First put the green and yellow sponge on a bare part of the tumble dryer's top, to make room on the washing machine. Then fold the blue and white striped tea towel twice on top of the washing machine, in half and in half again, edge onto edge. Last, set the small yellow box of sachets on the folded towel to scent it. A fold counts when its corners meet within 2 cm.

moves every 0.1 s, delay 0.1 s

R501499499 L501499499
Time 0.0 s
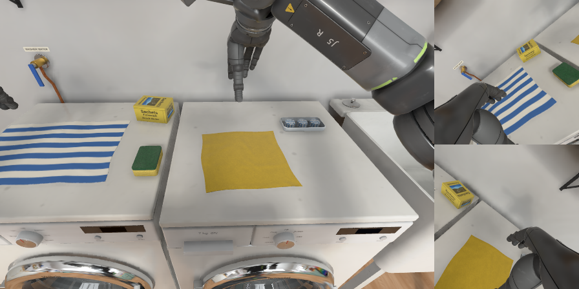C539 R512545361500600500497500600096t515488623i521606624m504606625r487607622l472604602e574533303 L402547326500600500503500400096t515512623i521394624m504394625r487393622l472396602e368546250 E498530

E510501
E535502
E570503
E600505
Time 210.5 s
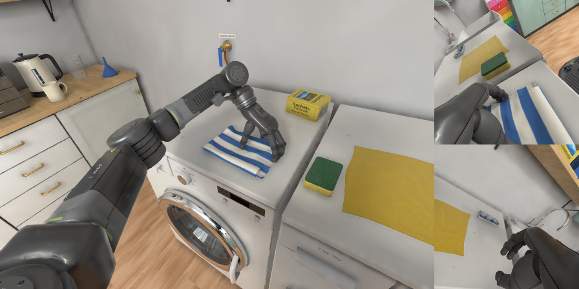C539 R601559256524596516580471553028t515525624i524568625m506568625r490540566l479539559e621535176 L522601366492599489417499556093t515507624i523400625m506399625r490460566l479461560e450566339 E536532

L497501501t500503499i500498500m500496500
L497501501i500499500m500496500
L497501501t500503499
Lm500497500
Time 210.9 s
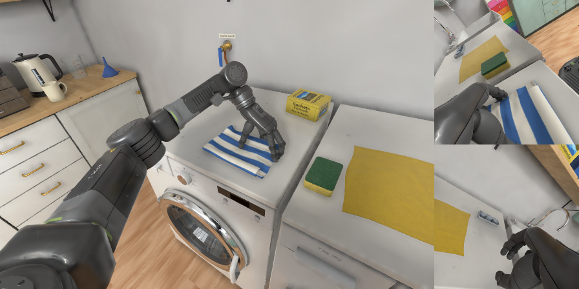C539 R601559256524596516580471553028t515525624i524568625m506568625r490540566l479539559e621535176 L521601367492599489417499556096t515510624i524397625m507397625r490460566l479461560e450566339 E536532

L498501500i500499500
Lt500500501
Lm499499501
Lm499500501
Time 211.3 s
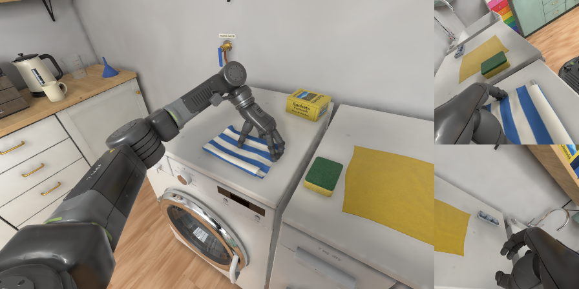C539 R601559256524596516580471553028t515525624i524568625m506568625r490540566l479539559e621535176 L521601367492599489417500556096t515512623i524397625m507394625r490460566l479461560e450566339 E536532

L499501499500500500500t500495502i500502501m499504501
L499502499499500499500t500494502i500503501m500505500r500500499l500500499
L498502500t500497501i500501500m500503500
L497502501t500501500i500497499m500499500
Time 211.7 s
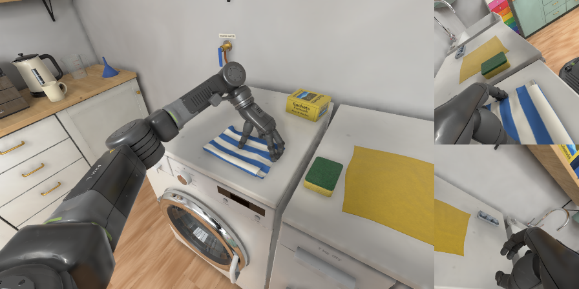C539 R601559256524596516580471553028t515525624i524568625m506568625r490540566l479539559e621535176 L521601367493599488417501556096t516509624i523399626m506396625r490460566l478461559e449567339 E536532

L497502501t500503499i500495498m500496500r500500501l501500501
L497502501i500494498m500496500
Lt499503499
Lt499502499m500497500
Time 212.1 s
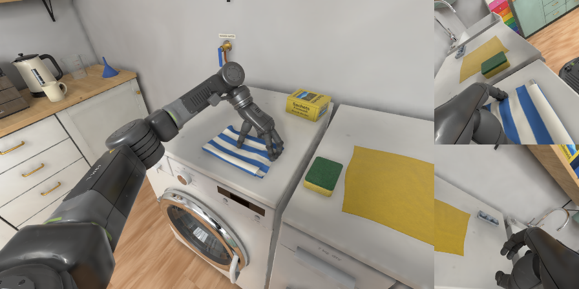C539 R601559256524596516580471553028t515525624i524568625m506568625r490540566l479539559e621535176 L520602368493599488417501556096t516511623i523398626m507395625r490460566l479461560e449567339 E536532

hold
Lm499498500
hold
Lt499501500
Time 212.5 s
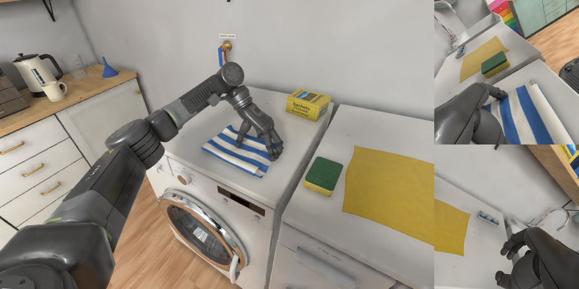C539 R601559256524596516580471553028t515525624i524568625m506568625r490540566l479539559e621535176 L520602368493599488417501556096t515513623i523397625m507393625r490460566l479461560e449567339 E536532

hold
Lt499500500
hold
L499501500
L499497500
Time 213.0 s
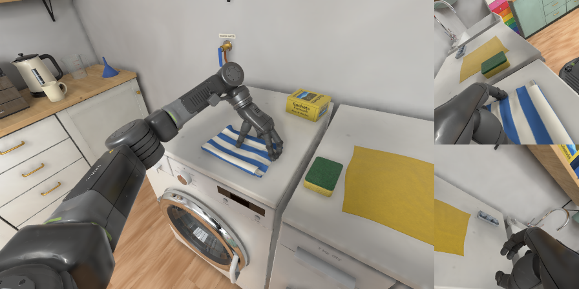C539 R601559256524596516580471553028t515525624i524568625m506568625r490540566l479539559e621535176 L520602368493599488417501556096t515513623i523397625m506393625r490460566l479461560e449567339 E536532

L500493500500501500500t499496501i500501500m500502500
L502490501500504500500t500493502i500504500m500506500
L505491501500506500500t500493502
L507494502501508500500t501494501m500505500
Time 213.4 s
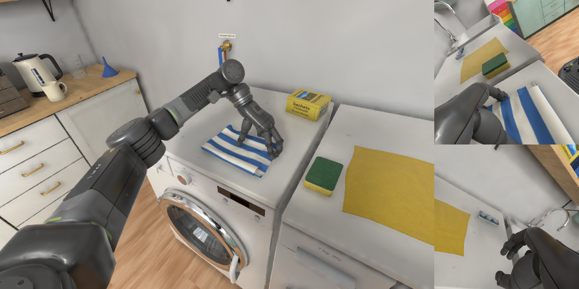C539 R601559256524596516580471553028t515525624i524568625m506568625r490540566l479539559e621535176 L520600368493599488418501557096t514509624i523401626m506395625r490460566l479461560e451566339 E536532

L509497502501508500500i501497498m500505500
L506499501500506500500i501496498m500505500
Li501491498
L499503499
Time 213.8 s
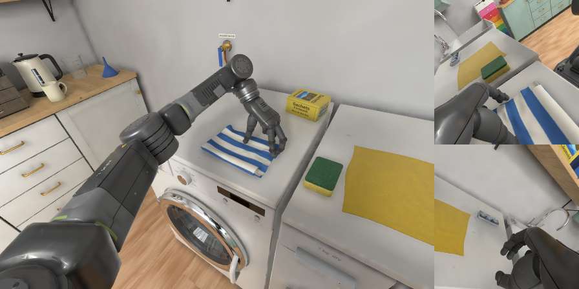C539 R601559256524596516580471553028t515525624i524568625m506568625r490540566l479539559e621535176 L523599369491599489424501566085t515503625i523405627m506402625r490460566l479461560e458563340 E536532

L499506499i500495499m500502501
L499507499t500488502i500505501m500508500r500500498l500500498
L500506500t499500500i500502500m500499500r500500499l500500499
L500504499i500502499
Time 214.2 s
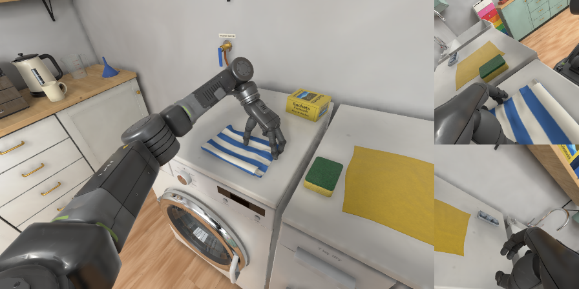C539 R601559256524596516579471553028t515525624i524568625m506568625r490540566l479539559e621535176 L523601369491599489425501566083t515501625i524400626m506406626r490460566l479461559e458565339 E536532

L499503499t499507499i500498499m500493500r500500501l500500501
Lt499506499
L497502501t499507499i500498500m500495500
L497502501t499508498i500497500m500493500
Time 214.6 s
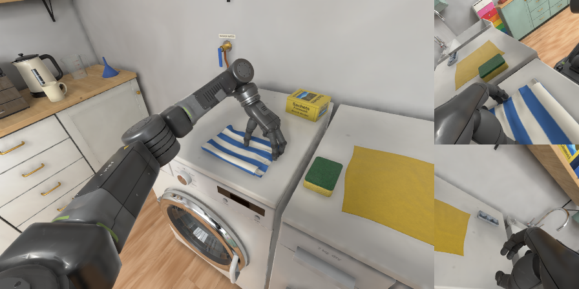C539 R601559256524596516580471553028t515525624i524568625m506568625r490540566l479539559e621535176 L524601369491599490425500566085t515503625i524401626m506404625r490460566l479461559e459565340 E536532

L496502501t499508498m501492500
L497502501t500509497i500497499m501490499
L497502501
L498502500500500501500t500507497i500496499m500490499
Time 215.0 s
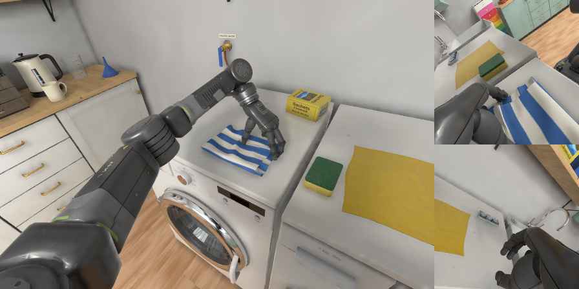C539 R601559256524596516580471553028t515525624i524568625m506568625r490540566l479539559e621535176 L523601370492599489425501566096t515511623i524398625m507398625r490460566l479461560e458565339 E536532

L497501500
Lt500503499m499494500
Lt500499500m499498500
Lt500496502m499500500
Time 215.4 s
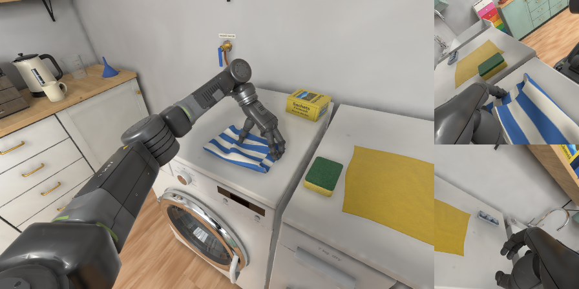C539 R601559256524596516580471553028t515525624i524568625m506568625r490540566l479539559e621535176 L522602370491599489425501566096t515517621i524394624m507388624r490460566l479461560e458565339 E536532

Lt500495502m499502501
Lm499503501
Lt500497501m499504501
Lt500497501m499504501
